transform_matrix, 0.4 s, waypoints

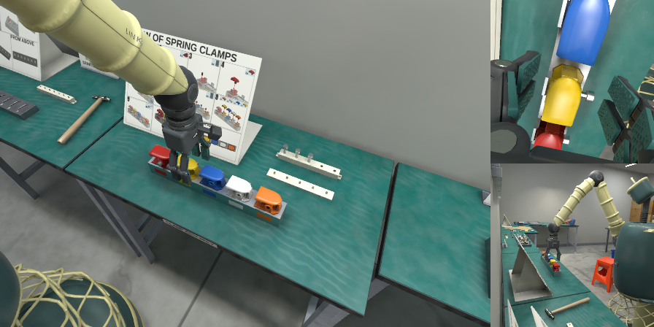R 623 -173 88, 0 0 -100, -96 -27 0, 76. Base. Camera 377 -571 637, 48 42 -77, 67 -74 1
matrix: 0.273 -0.962 -0.002 0.623 -0.962 -0.273 0.001 -0.173 -0.001 0.002 -1.000 0.088; gripper: 0.076
base: 0.000 0.000 0.000

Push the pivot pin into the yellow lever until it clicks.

matrix: 0.279 -0.960 -0.005 0.621 -0.960 -0.279 -0.002 -0.175 0.001 0.006 -1.000 0.070; gripper: 0.070
base: 0.000 0.000 -0.001
